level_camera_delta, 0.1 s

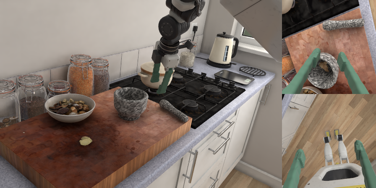R 639 109 769, 0 100 0, 99 0 12, 124. L 103 370 927, -5 93 36, 38 35 -85, 45. Camera 571, 4 41 91, 99 -11 0

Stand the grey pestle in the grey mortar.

R500500500 L522502501501535515500
